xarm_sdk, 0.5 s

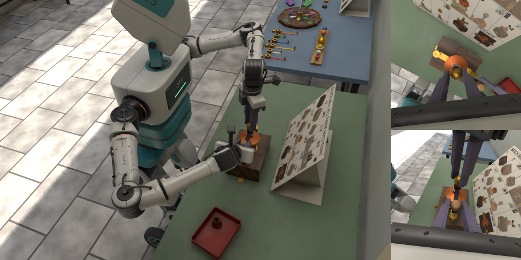R 430 -75 201, -1 82 -57, 100 1 0, 29. L 429 10 221, 0 0 -100, 64 -77 0, 35. Base. Camera 650 -856 1093, -33 62 -71, 92 39 -8
right.set_servo_cartesian([430.2, -75.0, 200.9, -179.9, -55.2, 90.7])
right.set_gripper_position(194)
left.set_servo_cartesian([429.2, 10.0, 221.1, -179.9, 0.1, 39.7])
left.set_gripper_position(230)
base.move(0.0, 0.0, 0.0)

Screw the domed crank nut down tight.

right.set_servo_cartesian([430.2, -75.0, 200.8, -179.9, -55.1, 90.6])
left.set_servo_cartesian([429.7, 10.0, 222.1, -180.0, -0.1, 107.8])
